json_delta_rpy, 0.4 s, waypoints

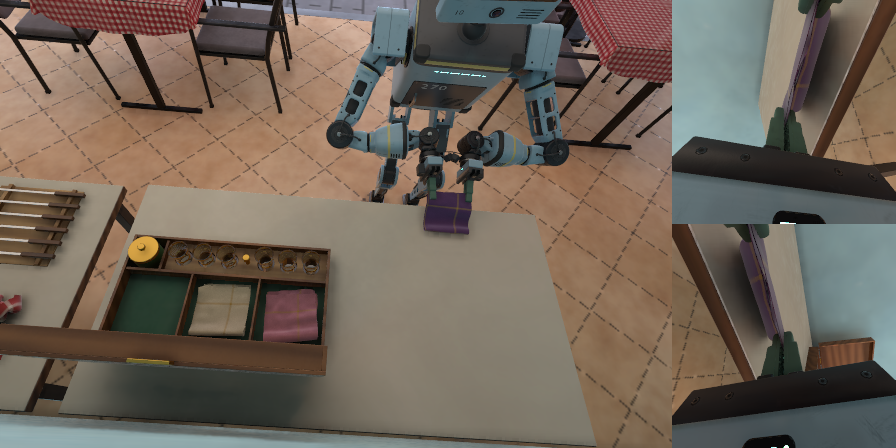R 516 -52 64, 96 8 -27, 27 0 96, 3. L 514 69 64, 96 -6 -28, -28 -1 -96, 3. Base. Camera 1211 -394 1022, -50 2 -86, -6 100 6

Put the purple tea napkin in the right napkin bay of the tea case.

{"right": {"position": {"x": 41.5, "y": 1.7, "z": 99.7}, "rotation": {"roll": -0.1, "pitch": 26.9, "yaw": 0.1}, "grip": 0.00}, "left": {"position": {"x": 41.6, "y": -0.1, "z": 99.7}, "rotation": {"roll": 0.0, "pitch": 27.2, "yaw": -0.1}, "grip": 0.05}}
